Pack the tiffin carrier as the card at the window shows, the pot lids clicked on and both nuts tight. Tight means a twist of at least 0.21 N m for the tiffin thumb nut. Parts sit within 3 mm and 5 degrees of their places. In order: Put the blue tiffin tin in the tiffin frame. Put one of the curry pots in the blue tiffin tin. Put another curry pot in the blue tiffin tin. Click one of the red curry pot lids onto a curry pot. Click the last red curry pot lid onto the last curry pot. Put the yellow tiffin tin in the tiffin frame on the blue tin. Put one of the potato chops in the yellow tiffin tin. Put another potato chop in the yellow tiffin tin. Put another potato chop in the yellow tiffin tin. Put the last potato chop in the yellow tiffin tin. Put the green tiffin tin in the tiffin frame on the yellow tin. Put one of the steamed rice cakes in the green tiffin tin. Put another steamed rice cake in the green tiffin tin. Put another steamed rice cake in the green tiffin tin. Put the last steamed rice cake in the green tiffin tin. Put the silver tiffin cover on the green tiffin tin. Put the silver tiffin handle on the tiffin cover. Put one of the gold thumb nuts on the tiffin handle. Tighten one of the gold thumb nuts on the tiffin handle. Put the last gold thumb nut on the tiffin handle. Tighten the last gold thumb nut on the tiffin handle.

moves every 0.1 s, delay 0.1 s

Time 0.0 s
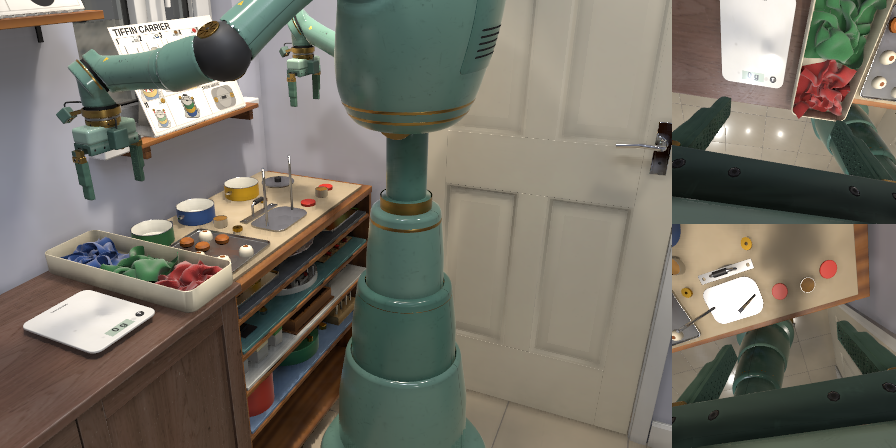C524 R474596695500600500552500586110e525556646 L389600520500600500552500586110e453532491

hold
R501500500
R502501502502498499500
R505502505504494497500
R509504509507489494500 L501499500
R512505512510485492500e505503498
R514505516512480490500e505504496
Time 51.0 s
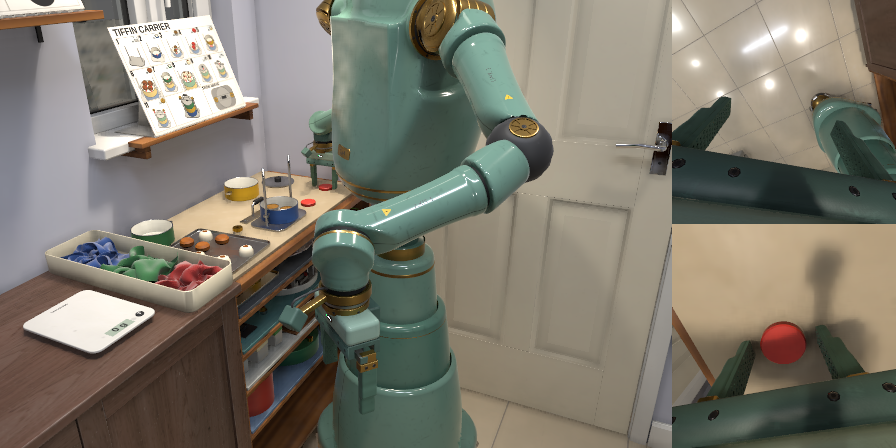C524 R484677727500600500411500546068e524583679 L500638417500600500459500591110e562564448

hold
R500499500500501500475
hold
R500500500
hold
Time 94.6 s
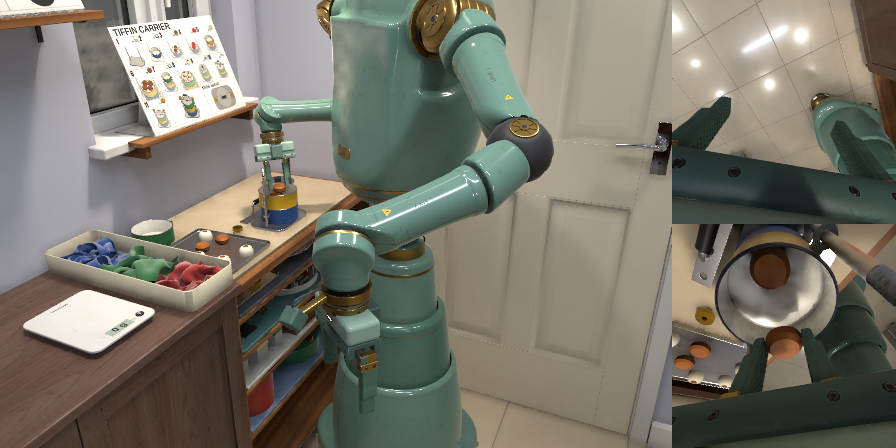C524 R454650653509595470595501532038e521591671 L500638417500600500459500591110e562564448

R500500500
R500501500
R500507500
R501514499
R501520499
R501522499
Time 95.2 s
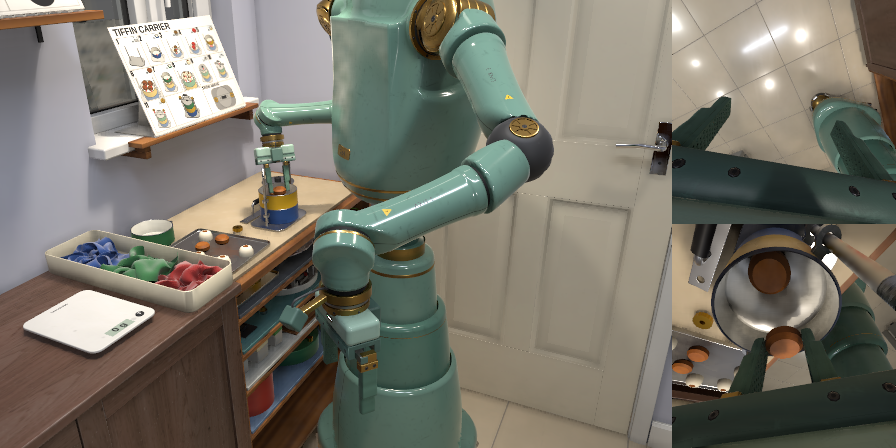C524 R454654653510595470595500532038e520593668 L500638417500600500459500591110e562564448

R501518499e498507488
R500511500
R500505500
R500502500500500500505
R500500500
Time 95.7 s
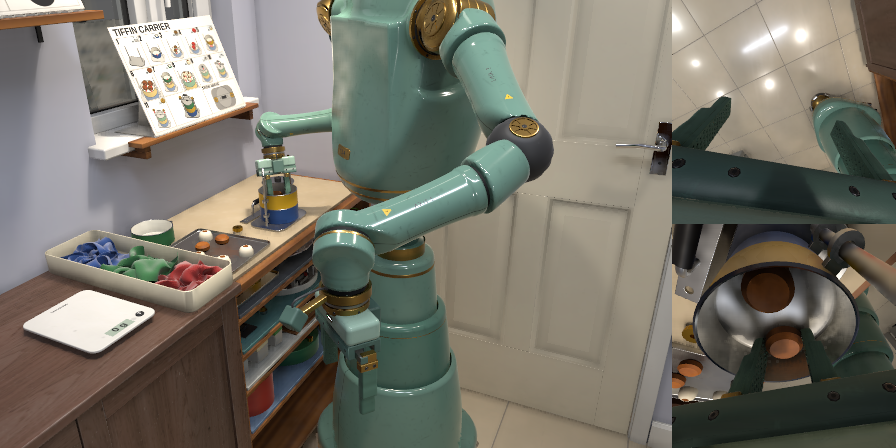C524 R454661653510595470595500532038e520595665 L500638417500600500459500591110e562564448

hold
hold
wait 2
R500491503
R499483507
R497475509
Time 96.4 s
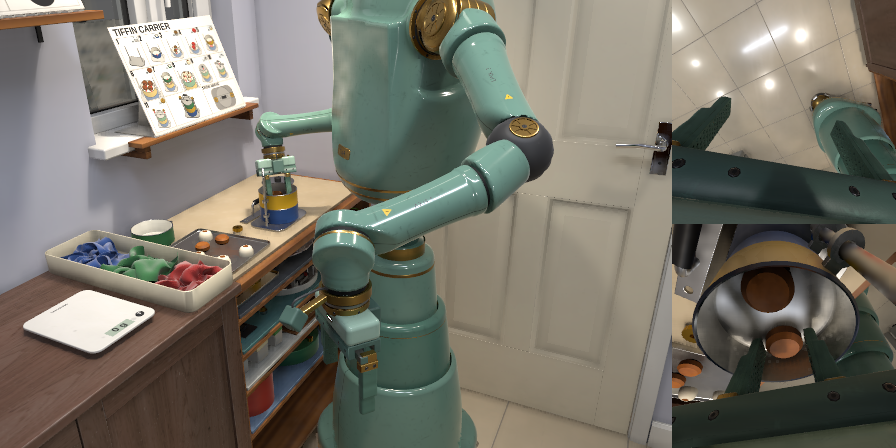C524 R454659654510595470595500532043e520593667 L500638417500600500459500591110e562564448

R491471508501500500500
R476477499504501501500e481498511
R459487489506501502513e465506502
R447497477507501502500e451512494
R442503469506501502500e445513485
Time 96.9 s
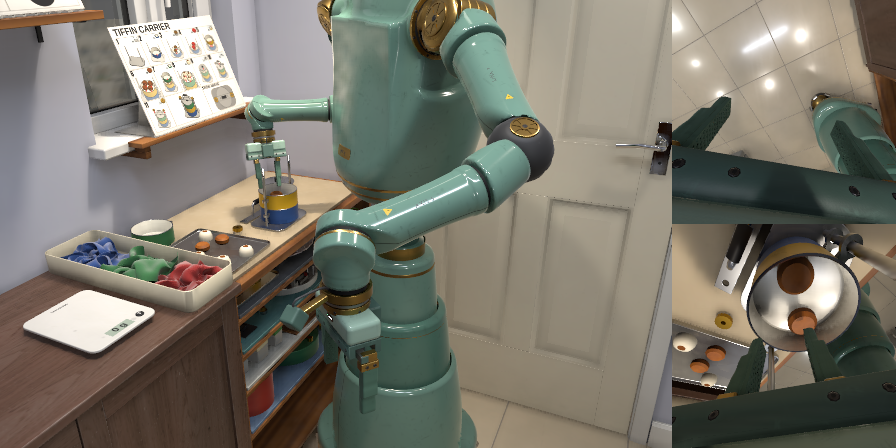C524 R442649652507597476595500531056e507593671 L501638417500600500459500591110e562564448

R445510462504501501500e446514475
R452514457e451512468
R459516453
R462517451
R464518452499500501500
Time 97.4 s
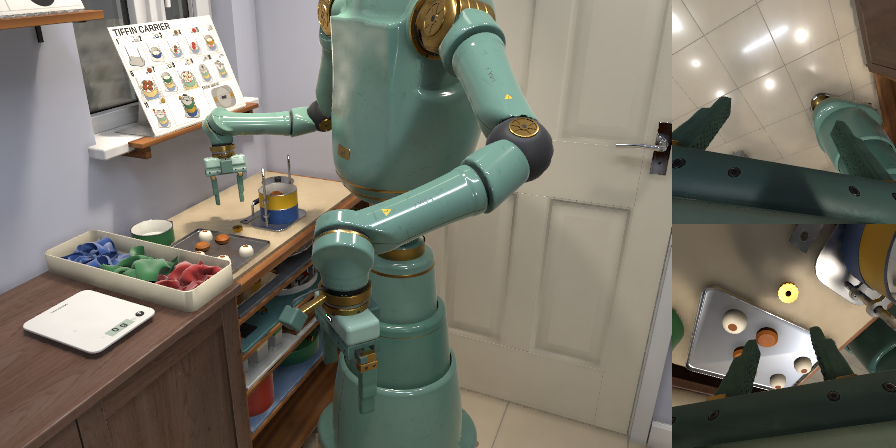C524 R419654633507598481595499530056e486598658 L500638417500600500459500591110e562564448

R468519454
R475521462
R483523471
R492520483
R498515491
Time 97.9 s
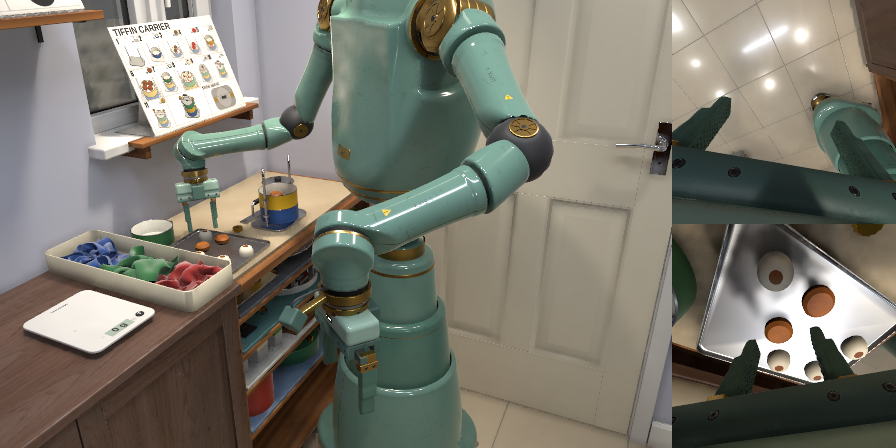C524 R404666611507598480595499530056e468598639 L500638417500600500459500591110e562564448

R501508497
hold
hold
R501500500
R501501500
R501507498
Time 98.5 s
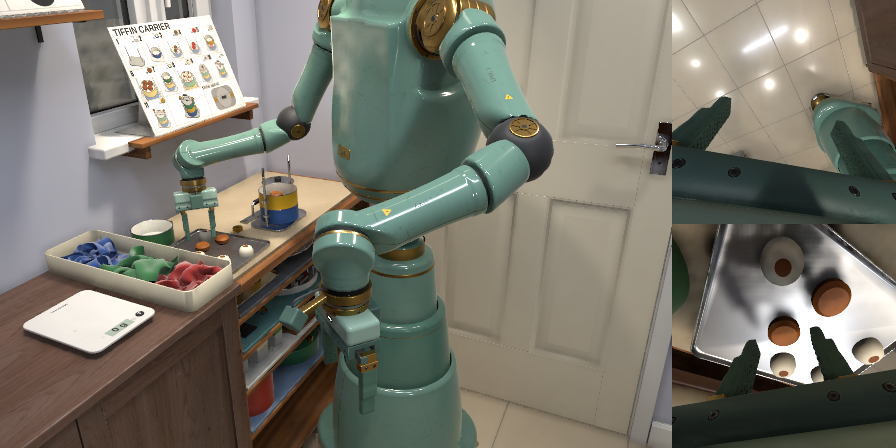C524 R404669610506598480595500530056e468598639 L500638417500600500459500591110e562564448

R501513496
R501514496
R501512498
R501507499
hold
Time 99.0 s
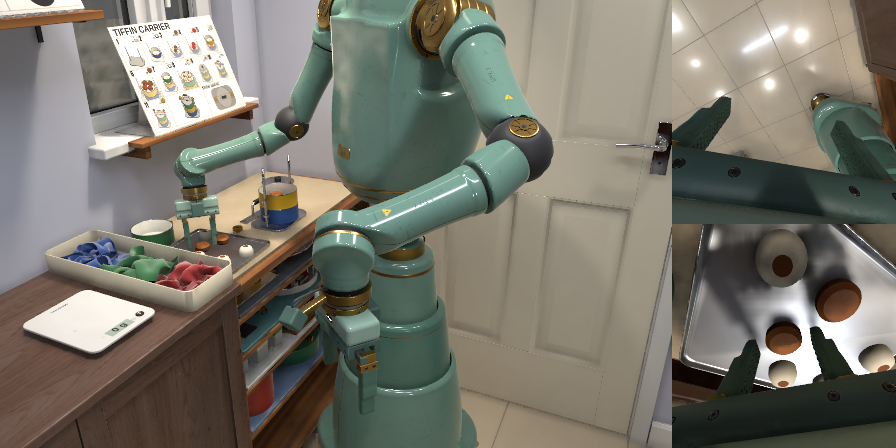C524 R404674608506598480595500530056e467598637 L500638417500600500459500591110e562564448

hold
R500499500500500500479
hold
hold
R500500501
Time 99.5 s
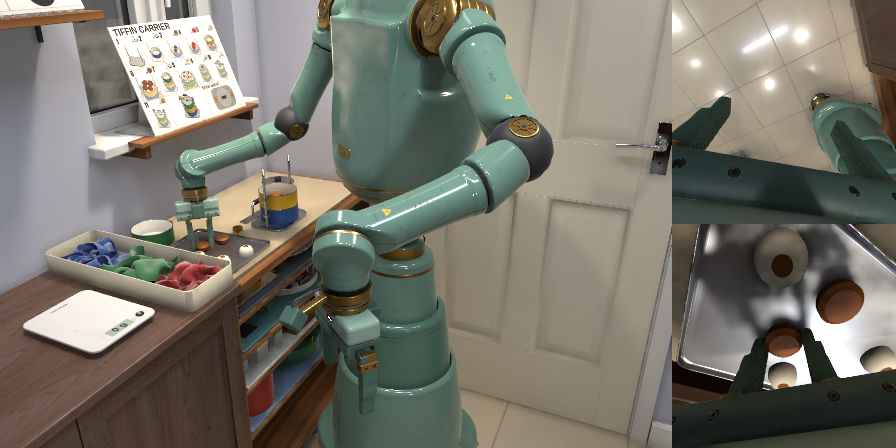C524 R404675608506598480595500530038e467597636 L500638417500600500459500591110e562564448

R500499501
R500494501
R501487501
R501479501
R501474500
R500479500
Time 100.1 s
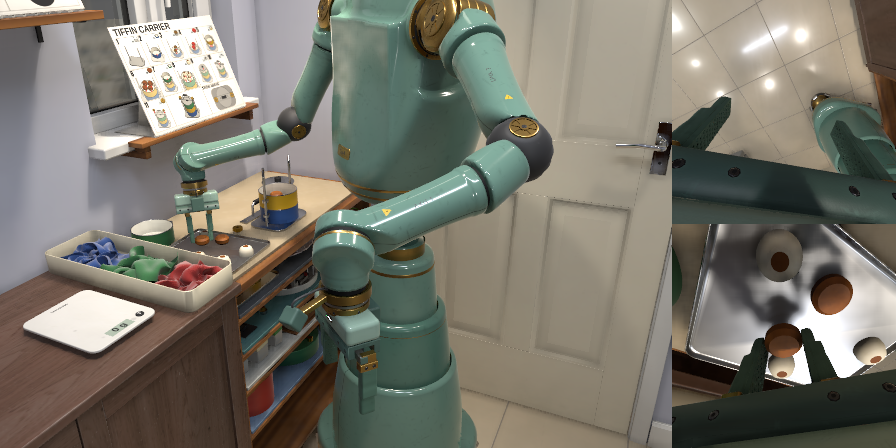C524 R405668608506598480595500530038e469598638 L500638417500600500459500591110e562564448

R500487500
R500494500
hold
hold
R504498505500496500500
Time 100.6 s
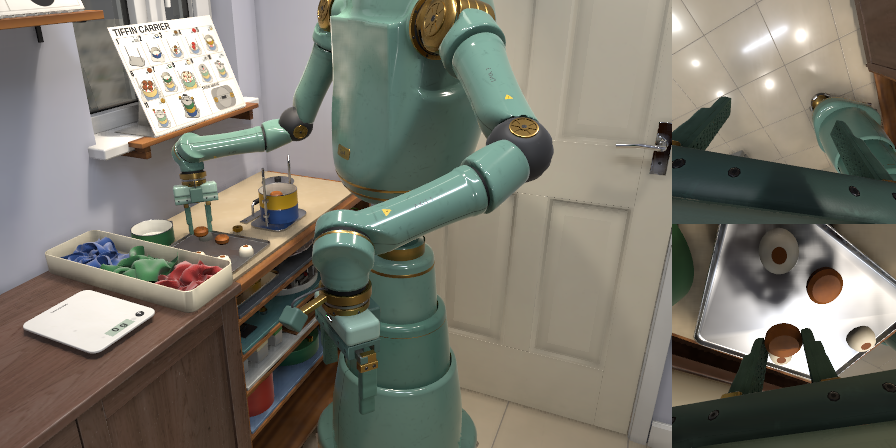C524 R405664608506598480595500530038e470598639 L500638417500600500459500591110e562564448

R509496512500491500500
R518492524500483500500
R527488534499477500500
R534483544500471500500
R537480549500468499500
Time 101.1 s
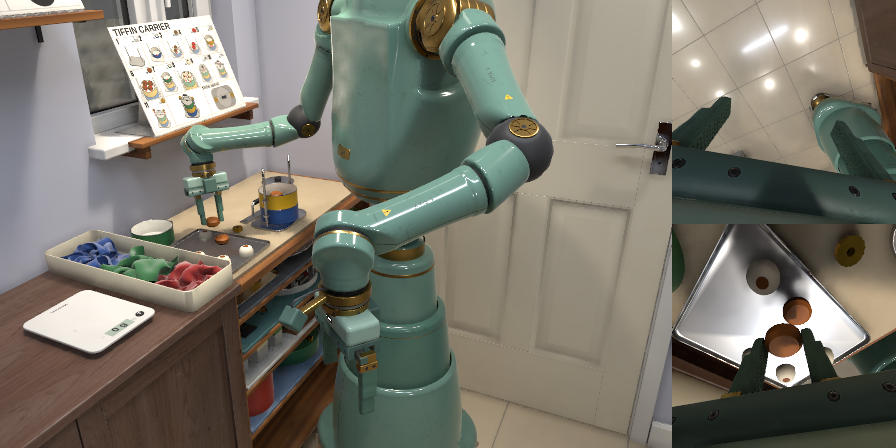C524 R413660620510598482584501554038e475599647 L500638417500600500459500591110e562564448

R537480551500466499500
R537482552500466499500
R540484551500466499500e530483540
R542485548500465499500e533482535
R544486542500465499500e536481531
